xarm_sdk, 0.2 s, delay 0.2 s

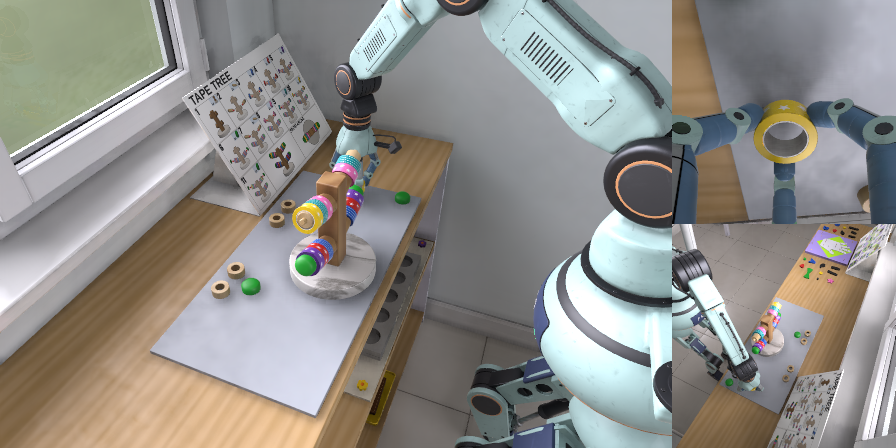R 488 -225 43, -2 5 -100, 53 85 3, 38, tips 0 -25 146, 24 14 146, -24 14 146. Base. Camera 147 674 708, 31 -71 -63, -92 -40 -1
arm.set_servo_cartesian([488.4, -224.8, 43.3, 178.3, -2.5, 147.9])
arm.set_gripper_position(228)
arm.move_thumb(0.0, -25.5, 145.8)
arm.move_index(23.9, 13.7, 146.2)
arm.move_middle(-24.0, 14.4, 145.9)
base.move(0.0, 0.0, 0.0)

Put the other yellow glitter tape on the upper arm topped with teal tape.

arm.set_servo_cartesian([486.9, -219.6, 67.7, 168.3, -14.8, 143.3])
arm.set_gripper_position(139)
arm.move_thumb(0.0, -3.5, 135.8)
arm.move_index(-5.1, -3.3, 129.2)
arm.move_middle(4.0, -2.5, 129.9)
